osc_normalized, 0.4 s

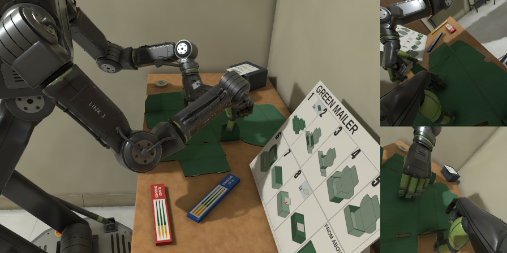R 550 -70 860, 6 10 -99, 53 84 12, 30, tips 17 16 107, 16 78 108, 6 43 74, -10 40 66, -22 39 60. L 450 73 817, 1 -1 -100, -5 100 -1, 66, tips 15 -4 124, 21 -84 126, 4 -86 126, -12 -85 122, -28 -87 109. Base. Camera 188 -946 1422, 21 82 -52, 97 -24 2

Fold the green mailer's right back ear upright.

[0.004, 0.273, -0.118, 0.000, 0.000, 0.000, 0.38, 0.000, 0.000, 0.000, 0.000, 0.000, 0.000, 0.000, 0.000, 0.000, 0.000, 0.000, 0.000, 0.000, 0.000, 0.000, 0.000, 0.004, 0.000, 0.000, 0.000, 0.000, -0.04, 0.003, -0.025, -0.002, 0.000, 0.000, 0.000, -0.005, 0.007, -0.001, 0.000, 0.000, 0.000, 0.000, 0.000, 0.000, 0.000, 0.000, 0.000]
